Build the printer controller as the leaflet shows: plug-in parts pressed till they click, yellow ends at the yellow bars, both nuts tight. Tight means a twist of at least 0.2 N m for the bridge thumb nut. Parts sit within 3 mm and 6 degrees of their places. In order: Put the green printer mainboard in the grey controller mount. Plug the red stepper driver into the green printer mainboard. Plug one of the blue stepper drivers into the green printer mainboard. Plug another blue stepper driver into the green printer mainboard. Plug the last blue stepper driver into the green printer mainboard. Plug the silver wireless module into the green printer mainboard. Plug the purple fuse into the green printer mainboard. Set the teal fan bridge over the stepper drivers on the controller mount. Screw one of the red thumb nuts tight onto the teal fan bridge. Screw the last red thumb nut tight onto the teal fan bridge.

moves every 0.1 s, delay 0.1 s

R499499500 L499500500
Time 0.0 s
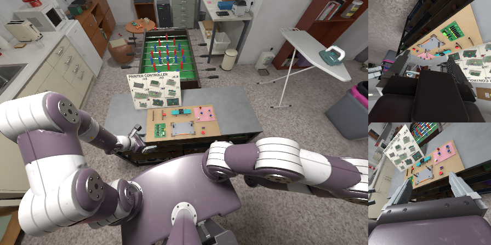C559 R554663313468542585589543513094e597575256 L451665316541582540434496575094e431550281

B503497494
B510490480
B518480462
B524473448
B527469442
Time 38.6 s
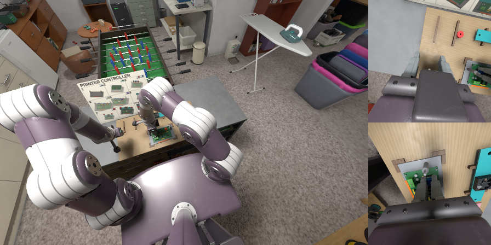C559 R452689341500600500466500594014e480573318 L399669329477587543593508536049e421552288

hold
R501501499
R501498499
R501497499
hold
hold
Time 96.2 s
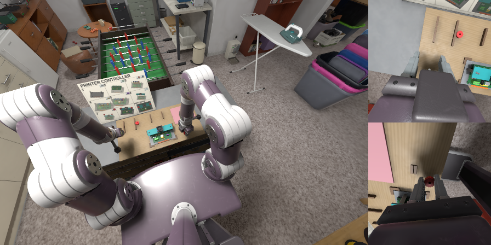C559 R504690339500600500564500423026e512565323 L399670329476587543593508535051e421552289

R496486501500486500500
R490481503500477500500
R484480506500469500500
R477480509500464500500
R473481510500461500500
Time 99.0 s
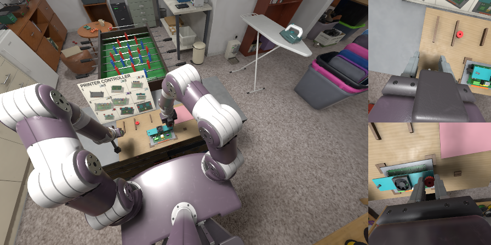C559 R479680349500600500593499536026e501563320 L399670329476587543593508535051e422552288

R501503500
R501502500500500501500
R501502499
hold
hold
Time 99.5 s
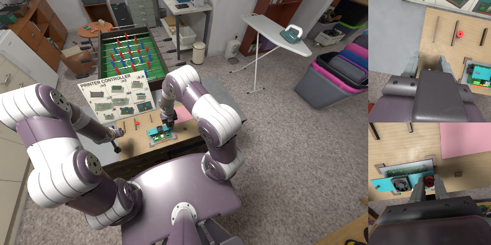C559 R479681350500600500593500536026e500564321 L399670329476587543593508535051e422552289

R501502499500523500500
R501502499500546501500
R502502499500555501500
R502501499499555501500
R502501499499555501500
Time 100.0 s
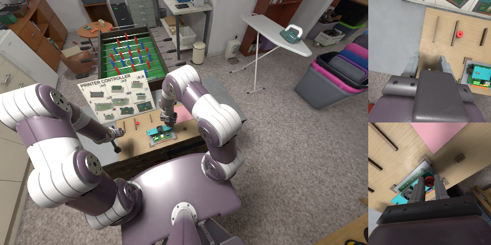C559 R479681350500600500596500473026e500564321 L399670329476587543593508535051e422552289

R502501499499556501500
R502501499500556501500
R501501499500556500500
R501501498499555500500
R501501498499555501500
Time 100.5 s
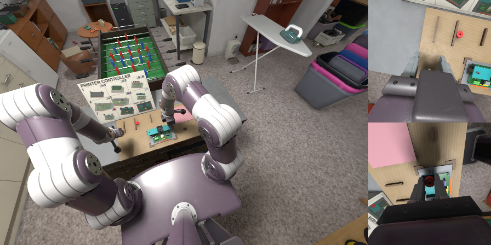C559 R479681350500600500515500401026e500564321 L399670329476587543593508535051e421552289

R501501498499555501500
R501501498499556501500
R501501498499556501500
R500501498499555501500
R500501498499556501500
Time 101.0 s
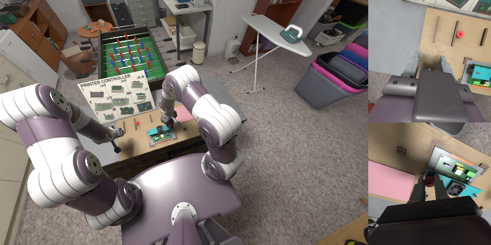C559 R479681349500600501430501429026e500564321 L399670329476587543593508535051e422552289

R500501498499555501500
R500501498499555501500
R500501498499555501500
R500501499499556502500
R500501499500556502500
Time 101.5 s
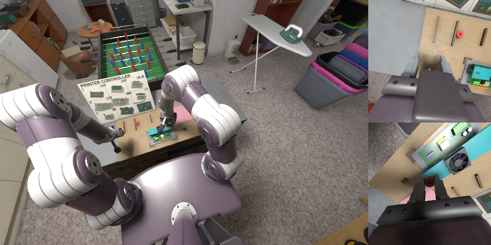C559 R479681349501600500403501523026e500564321 L399670329476587543593508535051e422552289

R500500499500556501500
R500500499500555501500
R500500499500555501500
R500500500500555501500
R500500500500555501500
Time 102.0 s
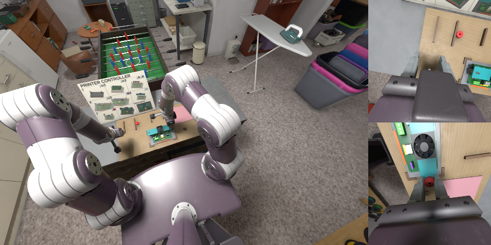C559 R479681349501600500482500598026e500564321 L399670329476587543593508535051e422552288

R500500500500555501500
R501500500500555501500
R501500500500551501500
R501500500500532501500
hold
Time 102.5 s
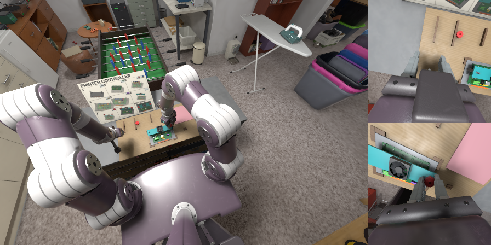C559 R479681350501600500563500578026e500564321 L399670329476587543593508535051e422552289

hold
hold
R500500499500500501515
R500500499500500501508
hold
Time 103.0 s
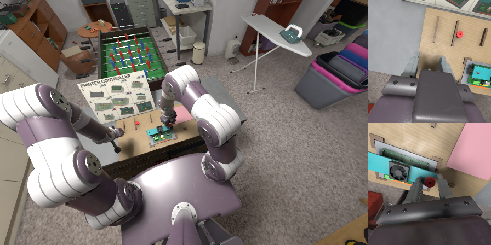C559 R478682349500600500566500575040e500564321 L399670329476587543593508535051e422552288

R501499499500500500500
R501499499500488500500
R501499499500465500500
R501499499501450500500
R501499499501446500500
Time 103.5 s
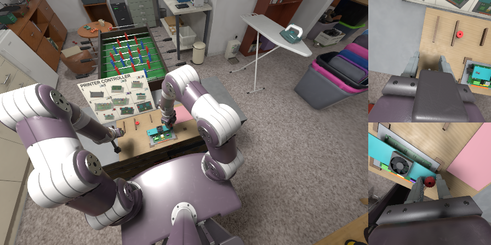C559 R479682349500600500537500593034e500564321 L399670329476587543593508535051e422552288

R501500499501444499500
R501500499500444499500
R501499499500445499500
R501499500500445500500
R501499499500445500500
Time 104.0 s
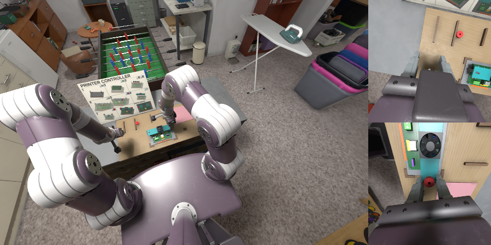C559 R479682349500600500438500579034e500564321 L399670329476587543593508535051e422552288

R501499499501445500500
R501499499501444500500
R501499499500444499500
R501499499500445499500
R501499499501445500500
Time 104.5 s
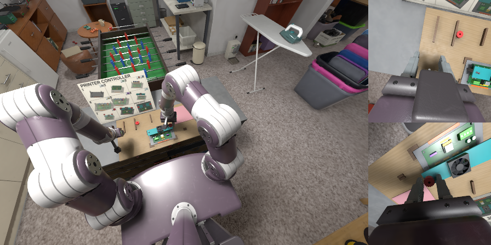C559 R479681349500600500401500486034e500564321 L399670329476587543593508535051e422552289

R501499499501445500500
R501499499500445499500
R501499499500445499500
R501500500501444500500
R501500500501445500500
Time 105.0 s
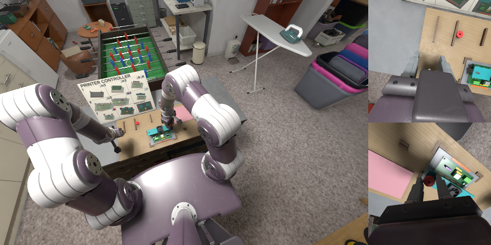C559 R479681349500600500472500404034e500564321 L399670329476587543593508535051e422552288

R501499499501445499500
R501499499501444499500
R501499499500445500500
R501499499500445500500
R501499499501444500500
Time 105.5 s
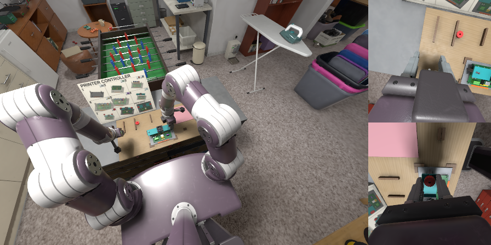C559 R479681349500600499561500421034e500564321 L399670329476587543593508535051e422552289

R501499499501445500500
R501499499501445499500
R501499499501457499500
R501499499500479500500
hold
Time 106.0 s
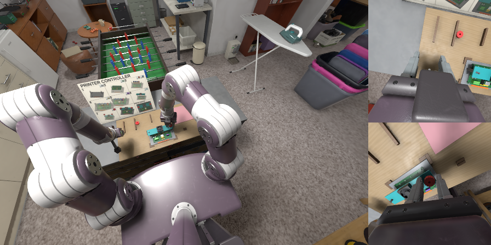C559 R479681349500600500600500499034e500564321 L399670329476587543593508535051e422552288

hold
hold
R500500499500500500466
hold
R501499500
hold
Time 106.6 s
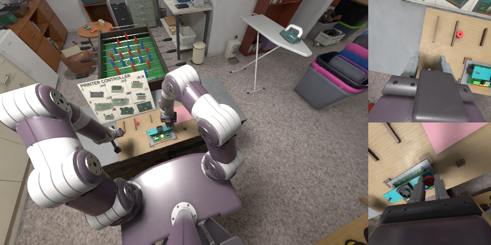C559 R479681349500600500600500501026e500564321 L399670329476587543593508535051e422552288

R501499499500513500500
R501499499500535501500
R501499499500550501500
R500499499500555501500
R500499499500556501500
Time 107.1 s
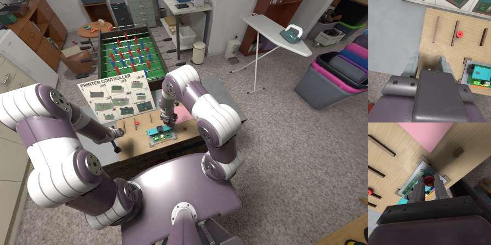C559 R479681349500600500586500448026e500564321 L399670329476587543593508535051e422552288

R501499499500555501500
R501499499500555501500
R501499499499555501500
R501499499499555501500
R501499499500555501500
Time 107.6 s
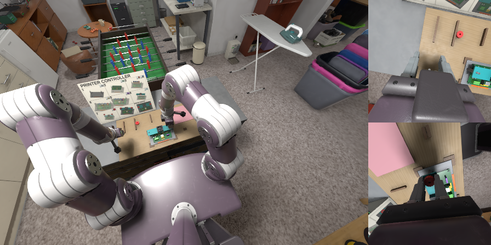C559 R479681349500600500498500400026e500564321 L399670329476587543593508535051e422552288

R501499499500555501500
R501499499499555501500
R501499499499555501500
R501499499499555501500
R501499499499556501500
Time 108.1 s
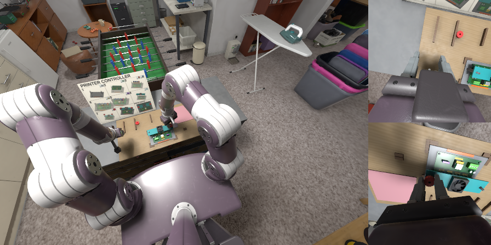C559 R479681349501600500418501442026e500564321 L399670329476587543593508535051e422552288

R500499499500555501500
R500499499500555501500
R501499499500556502500
R501499499500555502500
R500499499500555502500
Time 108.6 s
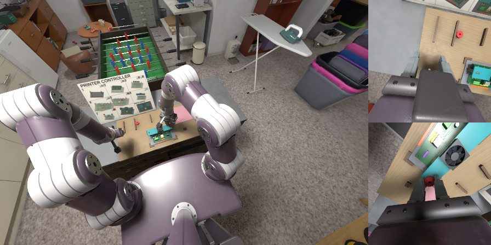C559 R479682349501600500409501542026e500564321 L399670329476587543593508535051e422552288

R500499499500555501500
R500499499500556501500
R500499499500555501500
R500499499500555501500
R500499499500555501500
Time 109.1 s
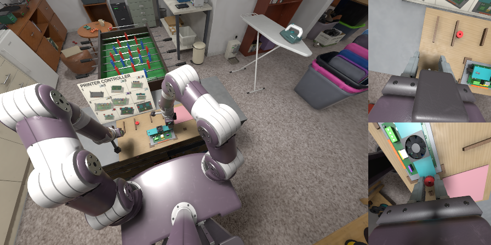C559 R479682349501600500491500600026e500564321 L399670329476587543593508535051e422552288

R500499499500555501500
R500499499500543501500
R501499499500520501500
R501499499500505501500
hold
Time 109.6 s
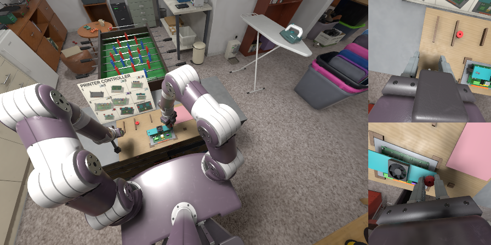C559 R479682349500600500565500576026e500564321 L399670329476587543593508535051e422552288

R500499499500500500500
hold
hold
hold
R501499499500500500515
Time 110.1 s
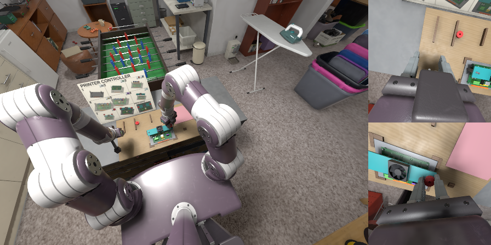C559 R479682349500600500566500575026e500564321 L399670329476587543593508535051e422552288

R501499499500500500508
hold
hold
R501499499500487500500
R501499499500465500500
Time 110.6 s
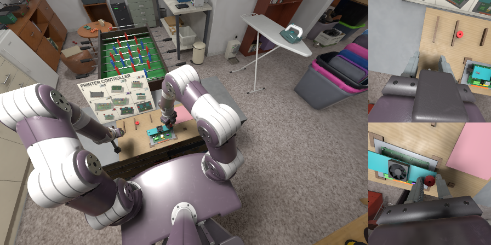C559 R479682349500600500564500577034e500564321 L399670329476587543593508535051e422552288

R501499500500450500500
R501500500501446500500
R500500499501445500500
R500499499500444500500
R501499499500444499500
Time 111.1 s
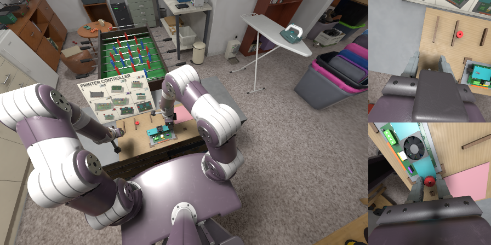C559 R479682349500600500475500597034e500564321 L399670329476587543593508535051e422552288

R501499499501444499500
R501499499501445500500
R501499499500445500500
R501499499500445499500
R501499500500445499500
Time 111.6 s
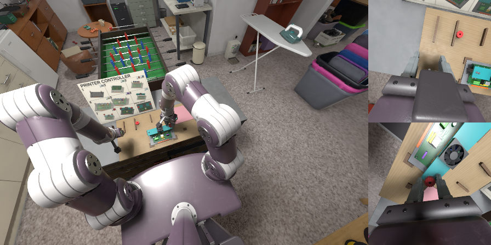C559 R479681349500600500401500516034e500564321 L399670329476587543593508535051e422552288

R501500500500445500500
R501500499501445500500
R501499499501445500500
R501499499500445499500
R501499499501444499500
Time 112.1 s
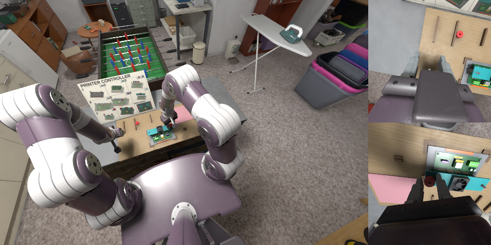C559 R479682349500600500436500423034e500564321 L399670329476587543593508535051e422552289

R500499499501445500500
R500499499500445500500
R501499500500445499500
R501499500501444499500
R501499499501444500500
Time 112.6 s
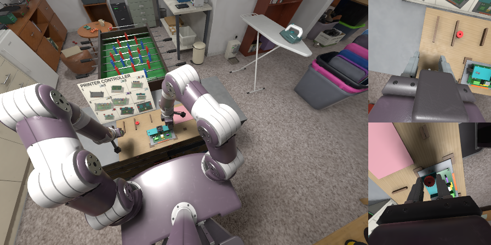C559 R479681349500600500524500403034e500564321 L399670329476587543593508535051e422552288

R501500499501445500500
R501500499501445500500
R501499499501444499500
R501499499501445499500
R501499499500457500500
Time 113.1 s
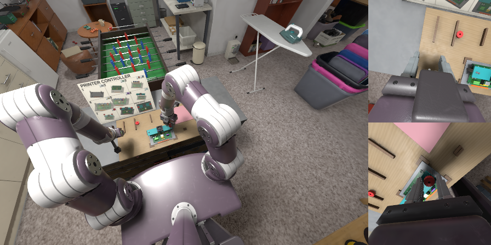C559 R479682349500600500598500483034e500564321 L399670329476587543593508535051e422552288

R501499500500479500500
hold
hold
R501499499500501500466
hold
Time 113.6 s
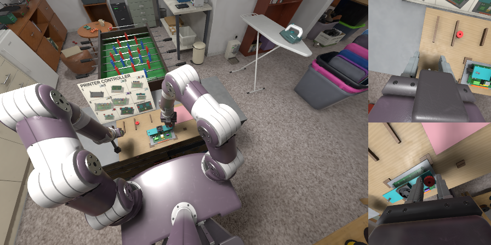C559 R479682349500600500600500501030e500564321 L399670329476587543593508535051e422552288

hold
hold
R501499499500504500500
R501499499500523501500
R500499499500544501500
R500499499499553501500
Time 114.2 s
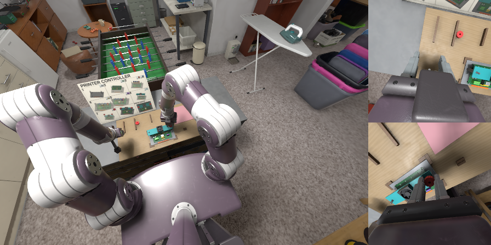C559 R479682349500600500597500477026e500564321 L399670329476587543593508535051e422552288

R500499499499555501500
R501499499500556501500
R501499499500555501500
R501500499500555501500
R501500499499556501500
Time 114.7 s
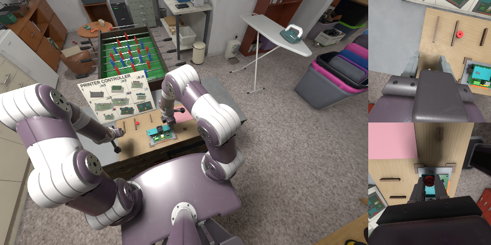C559 R479682349500600500539500408026e500564321 L399670329476587543593508535051e422552288

R501500499500555501500
R501499499500555501500
R501499499499555501500
R501499499499556501500
R501499499499556501500
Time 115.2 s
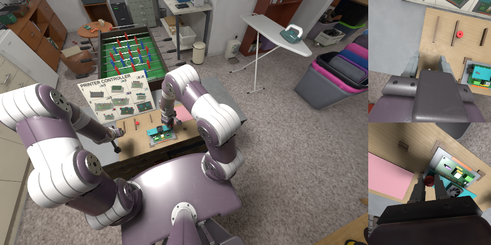C559 R479682349500600500440500420026e500564321 L399670329476587543593508535051e422552288

R500499499499555501500
R500499499499555501500
R501499499500555501500
R501499499500555501500
R501500499500555502500
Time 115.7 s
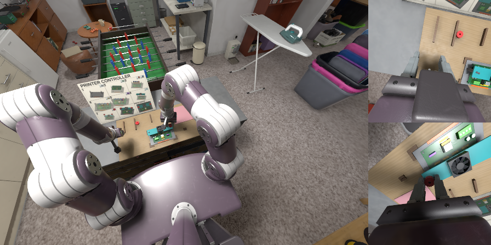C559 R479682349501600500402501522026e500564321 L399670329476587543593508535051e422552288

R500500499500556502500
R501499499500556501500
R501499499500556501500
R501499499500555501500
R501499499500555501500
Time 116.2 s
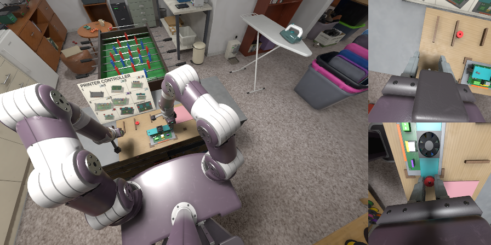C559 R479682349501600500460500592026e500564321 L399670329476587543593508535051e422552288

R500499499500555501500
R500499499500556501500
R501499499500552501500
R501499499500532501500
R501499499500512501500
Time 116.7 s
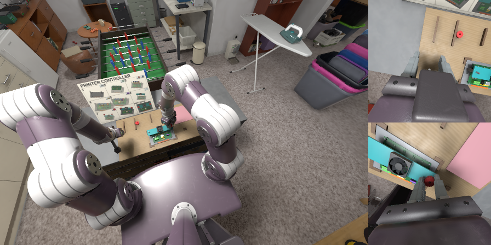C559 R479682349500600500558500582026e500564321 L399670329476587543593508535051e422552288

hold
hold
R501499499500499500515
R501499499500499500508
hold
